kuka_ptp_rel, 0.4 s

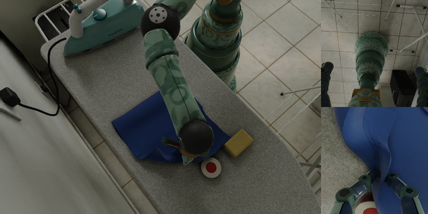R joints 48 76 -45 63 -100 82 38, 350 -533 905, 4 -4 -100, -58 81 -5, 0, tips 0 -2 98, 0 8 99. L joints 108 13 -72 91 -75 110 -7, 357 -25 1144, 0 0 -100, 0 -100 0, 83, tips 0 50 96, 0 -49 97. Torso joints 386. Camera 383 -651 1533, -27 23 -94, 63 77 1

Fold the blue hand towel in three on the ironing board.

R: SET_thumb({thumb_x 0.0, thumb_y 6.6, thumb_z -6.2})
R: SET_index({index_x 0.0, index_y -8.6, index_z -8.4})
